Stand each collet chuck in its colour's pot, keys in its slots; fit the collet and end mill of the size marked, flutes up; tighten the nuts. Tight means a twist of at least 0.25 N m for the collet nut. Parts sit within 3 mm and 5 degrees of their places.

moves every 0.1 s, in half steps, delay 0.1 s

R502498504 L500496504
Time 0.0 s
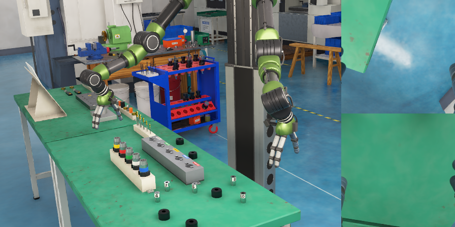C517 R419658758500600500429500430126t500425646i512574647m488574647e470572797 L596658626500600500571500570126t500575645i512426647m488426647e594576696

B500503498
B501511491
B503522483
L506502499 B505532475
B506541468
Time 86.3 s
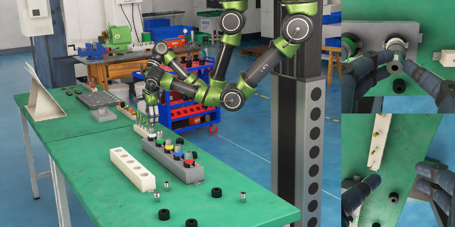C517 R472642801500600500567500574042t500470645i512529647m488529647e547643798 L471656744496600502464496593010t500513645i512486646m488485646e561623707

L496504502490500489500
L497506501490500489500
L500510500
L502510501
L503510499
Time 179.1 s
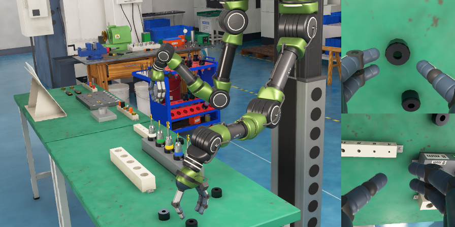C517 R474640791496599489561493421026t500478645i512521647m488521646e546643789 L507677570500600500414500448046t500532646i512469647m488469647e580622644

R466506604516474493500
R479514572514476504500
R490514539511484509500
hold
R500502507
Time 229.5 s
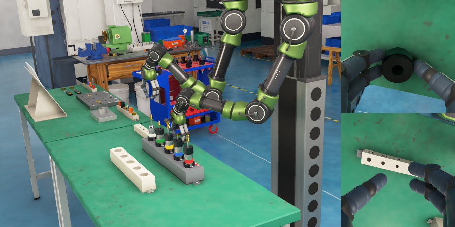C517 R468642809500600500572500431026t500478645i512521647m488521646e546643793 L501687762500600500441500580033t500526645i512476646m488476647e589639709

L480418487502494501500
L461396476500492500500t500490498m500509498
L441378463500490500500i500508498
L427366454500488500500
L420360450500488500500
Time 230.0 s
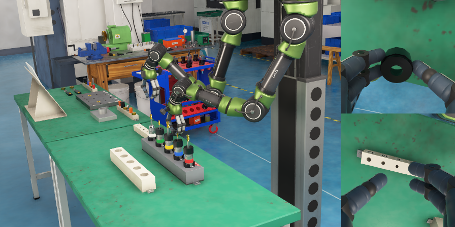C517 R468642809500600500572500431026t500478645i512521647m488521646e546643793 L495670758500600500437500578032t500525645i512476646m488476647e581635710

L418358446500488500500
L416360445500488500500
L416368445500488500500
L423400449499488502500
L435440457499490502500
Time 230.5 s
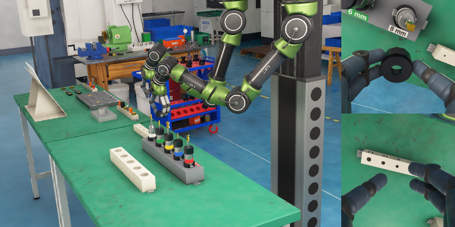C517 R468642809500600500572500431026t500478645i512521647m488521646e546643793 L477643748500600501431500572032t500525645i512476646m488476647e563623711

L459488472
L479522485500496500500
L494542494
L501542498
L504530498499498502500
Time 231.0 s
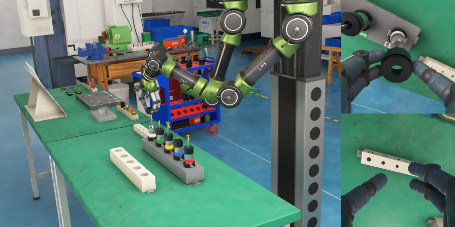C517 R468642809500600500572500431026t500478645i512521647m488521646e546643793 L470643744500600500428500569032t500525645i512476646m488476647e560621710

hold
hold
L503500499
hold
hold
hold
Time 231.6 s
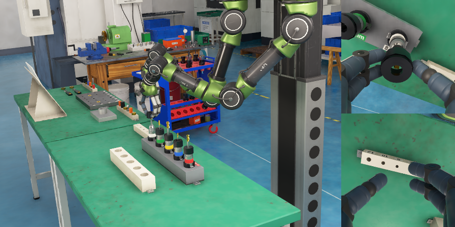C517 R468642809500600500572500431026t500478645i512521647m488521646e546643793 L470646744500600500427500569032t500525645i512476646m488476647e561622710

L503498499
L503502499
L503504499
L503508499
L503510499
L503514499
L503516499
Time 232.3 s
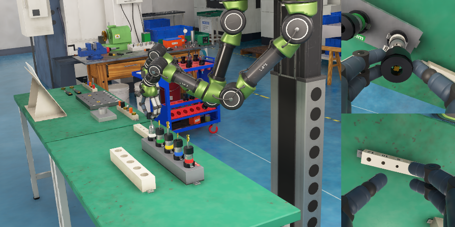C517 R468642809500600500572500431026t500478645i512521647m488521646e546643793 L470648744500600500427500569032t500525645i512476646m488476647e561623709

L503520499
L503524499
L503528499
L503530499
L503532499
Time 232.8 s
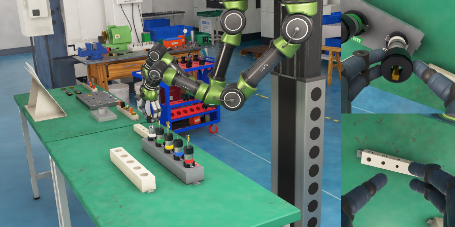C517 R468642809500600500572500431026t500478645i512521647m488521646e546643793 L470653744500600500427500569032t500525645i512476646m488476647e563624709

L503530499
L503524499
L503516499
hold
L503504499
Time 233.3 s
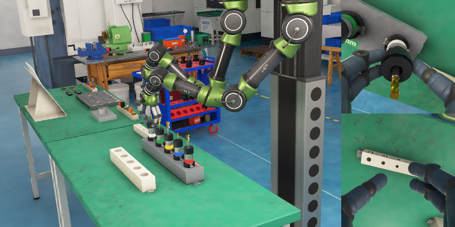C517 R468642809500600500572500431026t500478645i512521647m488521646e546643793 L470658744500600500427500569032t500525645i512476646m488476647e564625709

L504502498
hold
L506502499
hold
L504502500
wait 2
L503504499
L504506498
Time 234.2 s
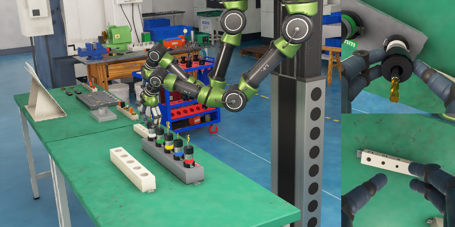C517 R468642809500600500572500431026t500478645i512521647m488521646e546643793 L470659744500600500427500569032t500525645i512476646m488476646e564625709

hold
L506506499
hold
hold
L506504499
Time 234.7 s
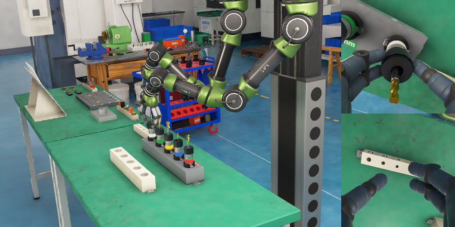C517 R468642809500600500572500431026t500478645i512521647m488521646e546643793 L470659744499600500427500569031t500525645i512477646m488476646e564625709

L504500500
L503500499
L501502498
L502502497
L505502496
L507502497
hold
L507502500
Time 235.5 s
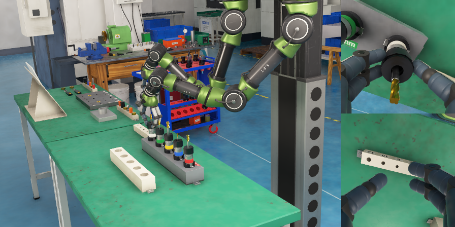C517 R468642809500600500572500431026t500478645i512521647m488521646e546643793 L470659744500600500427500569032t500525645i512476646m488476647e564625709

L505498503
L503496502
L502496504
L501496503
L499498502
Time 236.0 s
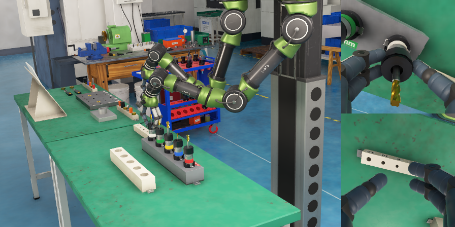C517 R468642809500600500572500431026t500478645i512521647m488521646e546643793 L470660744500600500427500569032t500525645i512476646m488476647e564625709

L500498500
L504498498
L504500498
hold
hold
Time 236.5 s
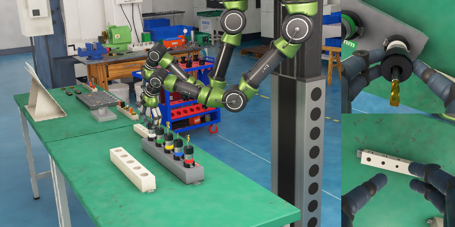C517 R468642809500600500572500431026t500478645i512521647m488521646e546643793 L470660744500600500428500569032t500525645i512476646m488475647e564625709

L503502499t500495499i500504499m500505499
Lt500500501i500501500m500501500
Lt500502500i500499500m500498500
L503498499t500503500i500497500m500497500
L503476499t500504499i500496500m500496500
L503450499t500506500i500493500m500494500
L503422499i500495500
L505408496
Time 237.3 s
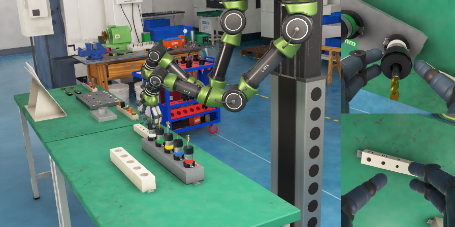C517 R468642809500600500572500431026t500478645i512521647m488521646e546643793 L470656744500600500428500569043t500530645i512470647m488470647e563624709

L510400488500494500500t500502500
L524406470500488500500
L548430435500480500500
L574456400501474498500
L593482374501468498500
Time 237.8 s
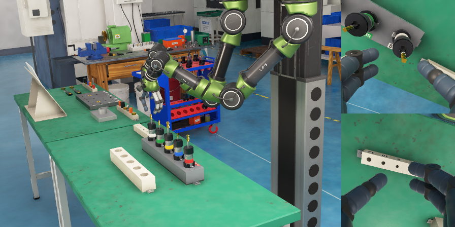C517 R468642809500600500572500431026t500478645i512521647m488521646e546643793 L474639738499600500423499564048t500533645i512468647m488468647e563625707

L602494363501466498500
L605500358498464499500
L605504358498464499500
L605504358498464499500
L605506358499466497500
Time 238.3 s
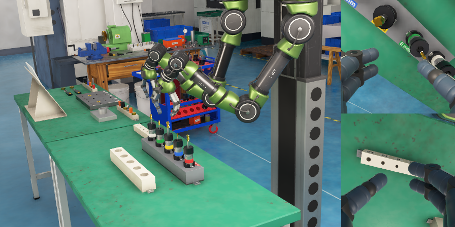C517 R468642809500600500572500431026t500478645i512521647m488521646e546643793 L494638711499600500410499544048t500533645i512468647m488468647e579637695

L606504357499466497500
L606506357499466497500
L606506357498464499500
L608506358498464499500
L605504358498464499500
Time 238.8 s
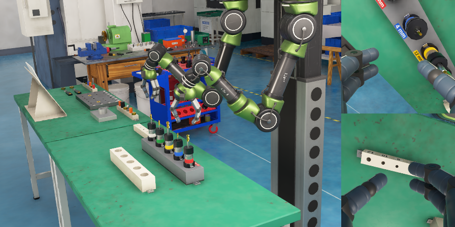C517 R468642809500600500572500431026t500478645i512521647m488521646e546643793 L514639683499600500402499521048t500533645i512468647m488468647e595643687

L605504358499464497500
L605504358499466497500
L605506358498466499500
L606506357498466499500
L606506357498464499500
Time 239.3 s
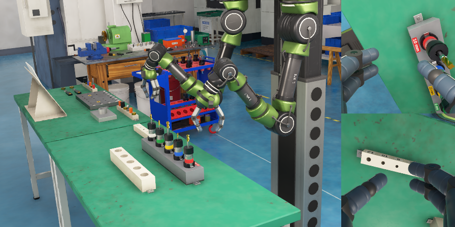C517 R468642809500600500572500431026t500478645i512521647m488521646e546643793 L534639655499600501400499497048t500533645i512468647m488468647e607645683

L605506358498464499500
L605506358498464499500
L605504358498466499500
L604504360498466499500
L599504368498468499500
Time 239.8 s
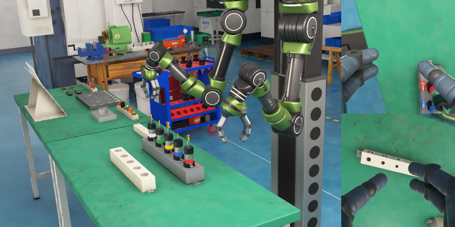C517 R468642809500600500572500431026t500478645i512521647m488521646e546643793 L554640626499600501404499473048t500533645i512468647m488468647e611645677

L588506383498472499500
L570508407498476499500
L551508433498482499500
L532506461
hold
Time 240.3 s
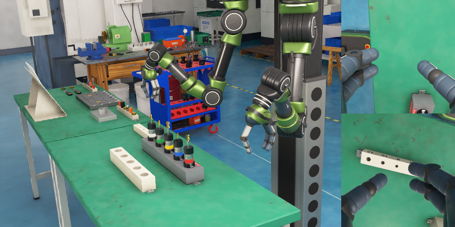C517 R468642809500600500572500431026t500478645i512521647m488521646e546643793 L569642607499600501410500457048t500533645i512468647m488468647e613644671

hold
hold
hold
R502498501
R502492501 L502494501
R502482501e497482501 L502482501e499482497
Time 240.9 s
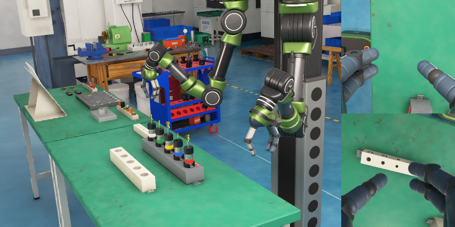C517 R468642809500600500572500431026t500478645i512521647m488521646e545643793 L570642605500600500410500456048t500533645i512468647m488468647e613644671

R502468501e498468499 L502468501e498468499
R502454501e498454499 L502454501e499454497
R502440501e493446500 L502442501e497446493
R502434501e490442501 L502434501e495442490
R502436501e493442500 L502436501e495442492
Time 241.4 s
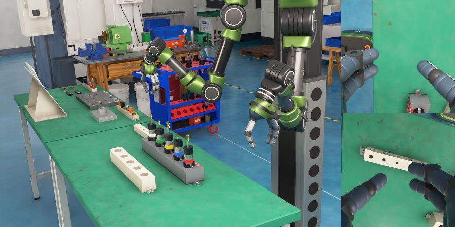C517 R468633809500600500572500431026t500478645i512521647m488521646e544635793 L570633605500600500410500456048t500533645i512468647m488468647e612636670

R502440501e496444500 L502440501e498444496
R502446501e500444500 L502446501e498444499
R502446501e500444500 L502446501e498444499
R503444502e500444500 L502444501e498444499
R503442502e498444499 L503442502e499444497
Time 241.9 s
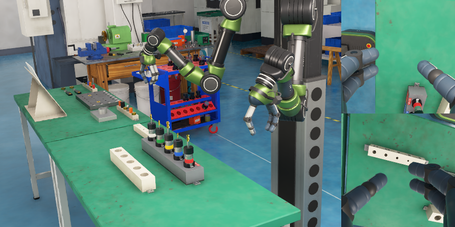C517 R468621809500600500572500431026t500478645i512521647m488521646e544624793 L570621605500600500410500456048t500533645i512468647m488468647e612625670

R502444501e500444500 L503444502e498444499
R502446501e500444500 L503446499e498444499
R502446501e500444500 L503446499e500444500
R503444499e498444499 L502444501e498444499
R502446501e500444500 L502444501e498444499
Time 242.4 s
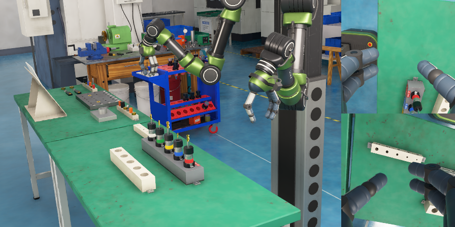C517 R468610809500600500572500431026t500478645i512521647m488521646e544613793 L570610605500600500410500456048t500533645i512468647m488468647e612614670

R502444501e498444499 L502444501e498444499
R502444501e500444500 L502444501e498444499
R503446502e500444500 L503448502e499444502
R503454502e506446499 L503454502e503446507
R502466501e507456500 L503466502e503456507
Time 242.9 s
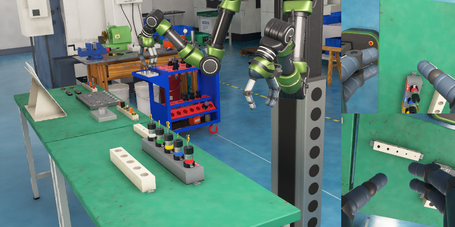C517 R468600809500600500572500431026t500478645i512521647m488521646e545602793 L570600605500600500410500456048t500533645i512468647m488468647e613603670

hold
hold
hold
hold
B498500500
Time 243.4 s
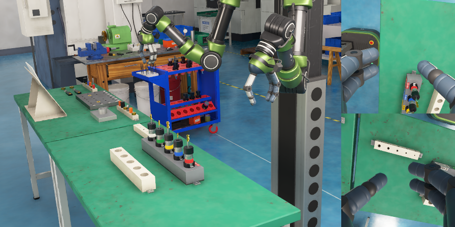C517 R468598809500600500572500431026t500478645i512521647m488521646e545599793 L570598605500600500410500456048t500533645i512468647m488468647e613600671

B489500500
B474499500
B460499500
B454499501
B457500501
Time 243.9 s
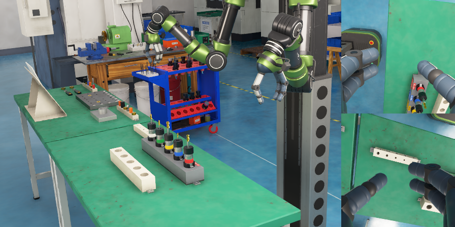C517 R481597816500600500572500431026t500478645i512521647m488521646e560599800 L584598612500600500410500456048t500533645i512468647m488468647e627600678

B469500500
R488504493 L486504492501500498500 B486500500
hold
hold
hold
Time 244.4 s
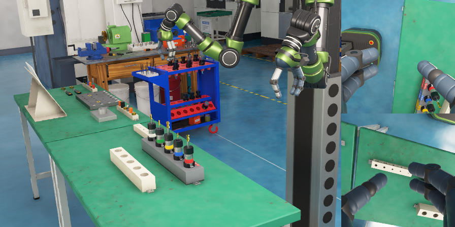C517 R488598819500600500573500431026t500478645i512521647m488521646e566598803 L591598615500600500410500456048t500533645i512468647m488468647e633600681

hold
hold
hold
L507498504
hold
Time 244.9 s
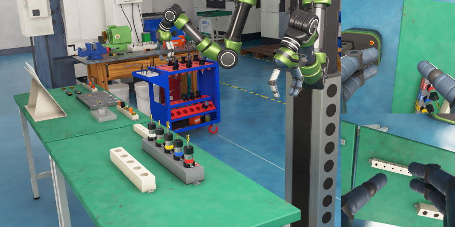C517 R490597820499600500572500431026t500478645i512521647m488521646e566599803 L593597616499600500410499456048t500533645i512468647m488468647e634600682

hold
hold
hold
hold
hold
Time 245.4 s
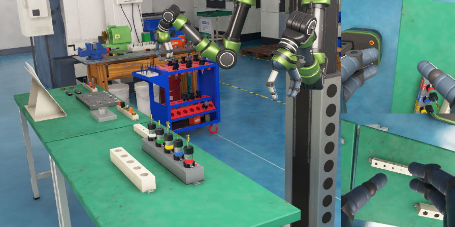C517 R488598819500600500572500431026t500478645i512521647m488521646e566599803 L591598615500600500410500456048t500533645i512468647m488468647e634600681

R500510481498494499500t500492500i500508500m500508500 L486506515500504500500t500501500i500499500
R490524456499486497500t500488500i500512500m500512500 L460518529499508497500
R480542423499474494500 L430532548500514496500
R474554399498466492500 L409542566501518494500
R470566378496460491500 L392552581501520494500
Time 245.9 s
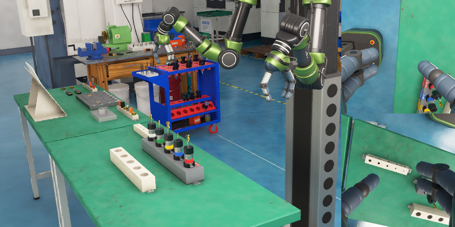C517 R486603810502600500580498440049t500466646i512532647m488532646e567599801 L582602622502600500408502461049t500534645i512468647m488468647e632600685

R469574365496456491500 L383558592501522494500
R470578356495452490500 L377558598500524493500
R469578353495452490500 L375560598500526493500
R467580349495452490500 L372562599501526494500
R465580348495452490500 L370562598501526494500
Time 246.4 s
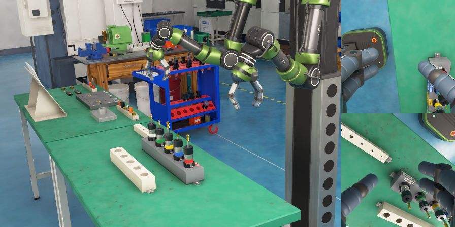C517 R479618782511599500594490468050t500466645i512533647m488533646e566598795 L558614640508600500403508477049t500534645i512467647m488468647e628601691

R465580348495450490500 L369562600501526494500
R467580349495450490500 L369562600501526494500
R469580353494452491500 L371562601501526494500
R470580363494454491500 L369560600501526494500
R479588397494464494500 L369560600501524494500
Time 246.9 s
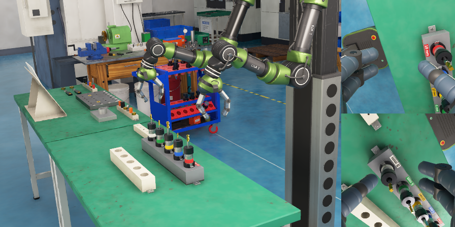C517 R472635752519598502598481501050t500466645i512533647m488533646e557594785 L531626660514599499401514495049t500534645i512467647m488468647e617598692

R488596436496474495500 L369560600501526494500
R495602471 L372560599501526494500
R499602490 L376562597501524494500
R501588498 L397570582503522495500
R502568501 L421578562502518497500
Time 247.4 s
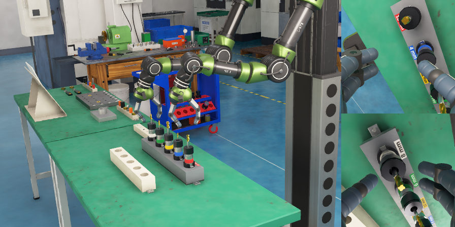C517 R470655744521598503597479512050t500466645i512533647m488533646e554592782 L506640679520598497403520512049t500534645i512467647m488468647e597590694

R502542501 L453590537
L478594517
L493586503
L501568498
L503542499
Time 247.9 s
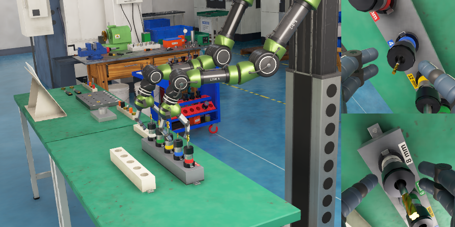C517 R470660744521598503597479512050t500466645i512533647m488533646e554592782 L500657683521598496404521516049t500534645i512467647m488468647e590586695

L503522499
hold
hold
hold
hold
hold
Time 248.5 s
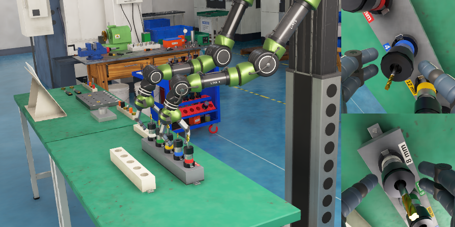C517 R470660744520598503597479512050t500466645i512533647m488533646e554592782 L500660683520598496403520516049t500534645i512467647m488468647e590586695

hold
R504496498
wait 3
R500500500t500504500i500496500m500496500 L501498498t500496500i500504500m500505500
Rt500505500i500495500 L499498497t500495500i500505500m500506500
Rt500505500i500495500m500495500 Li500505500
